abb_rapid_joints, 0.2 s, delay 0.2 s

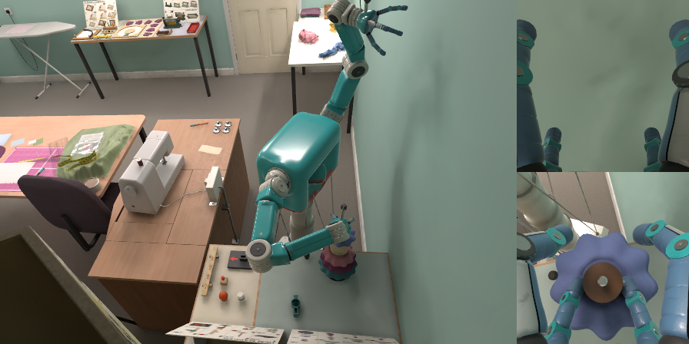R joints 48 81 -40 124 128 -69 79, 322 -211 1106, -19 67 -72, 81 -32 -50, 59, tips 0 -41 123, 41 0 123, 0 32 126, -32 0 126. L joints 157 35 -38 44 -127 103 -32, 309 108 1800, 98 -14 -13, -6 -89 46, 126, tips 0 73 123, 73 0 123, 0 -73 123, -73 0 123. Torso joints 516. Base. Camera 644 -1058 2326, -47 54 -70, 82 57 -11
T_ROB_R: MoveAbsJ [47.7,80.9,-39.6,124.2,127.7,-68.7,78.5], vmax, fine, tool0;
T_ROB_R: g_MoveTo 59.4;
T_ROB_R: Set_thumb [0.0,-41.2,122.9];
T_ROB_R: Set_index [41.4,0.0,123.5];
T_ROB_R: Set_middle [0.0,31.6,126.4];
T_ROB_R: Set_ring [-31.8,0.0,126.3];
T_ROB_L: MoveAbsJ [157.0,34.6,-38.0,44.3,-127.1,103.2,-31.9], vmax, fine, tool0;
T_ROB_L: g_MoveTo 126.1;
T_ROB_L: Set_thumb [0.0,72.7,123.1];
T_ROB_L: Set_index [72.8,0.0,123.1];
T_ROB_L: Set_middle [0.0,-72.8,123.1];
T_ROB_L: Set_ring [-72.8,0.0,123.1];
Set_torso [516.0];
Set_base [0.0,0.0,0.0];

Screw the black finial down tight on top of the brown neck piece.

T_ROB_R: MoveAbsJ [47.8,80.9,-39.6,124.1,127.8,-68.9,78.5], vmax, fine, tool0;
T_ROB_R: g_MoveTo 90.7;
T_ROB_R: Set_thumb [0.0,-52.4,123.0];
T_ROB_R: Set_index [52.2,0.0,122.6];
T_ROB_R: Set_middle [0.0,50.8,123.1];
T_ROB_R: Set_ring [-50.9,0.0,122.9];
Set_base [0.0,-0.1,0.0];
